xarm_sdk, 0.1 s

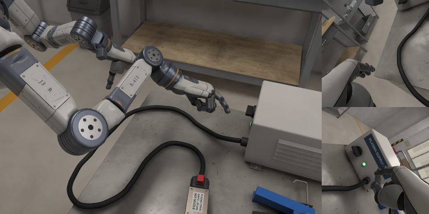R 515 -275 110, 12 -39 -91, 92 -31 25, 0, tips 32 78 94, 29 110 121, 5 40 64, -10 38 59, -22 38 54. L 383 1 89, 0 0 -100, -100 0 0, 96, tips 15 12 123, 21 -106 124, 4 -106 125, -13 -107 122, -28 -104 102. Camera 141 -817 693, 31 70 -64, 91 -41 0
right.set_servo_cartesian([514.5, -274.5, 110.2, 164.7, 18.7, 66.0])
right.set_gripper_position(0)
right.move_thumb(32.5, 77.7, 94.2)
right.move_index(28.9, 109.8, 121.4)
right.move_middle(5.3, 40.5, 64.3)
right.move_ring(-9.9, 37.7, 58.6)
right.move_little(-22.2, 37.7, 54.4)
left.set_servo_cartesian([383.5, 0.6, 89.3, 180.0, 0.0, -90.0])
left.set_gripper_position(850)
left.move_thumb(15.1, 12.0, 123.1)
left.move_index(21.1, -105.6, 124.2)
left.move_middle(4.0, -106.2, 125.3)
left.move_ring(-12.6, -106.9, 121.5)
left.move_little(-28.2, -104.4, 102.2)

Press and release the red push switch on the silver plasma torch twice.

right.set_servo_cartesian([482.6, -296.4, 112.5, 168.0, 13.4, 60.4])
right.move_thumb(32.9, 77.6, 94.7)
right.move_index(28.6, 109.1, 121.5)
right.move_middle(5.3, 40.5, 64.2)
right.move_ring(-10.0, 37.6, 58.4)
right.move_little(-22.0, 37.8, 54.4)
left.set_servo_cartesian([383.6, 0.7, 89.4, 180.0, 0.0, -90.0])
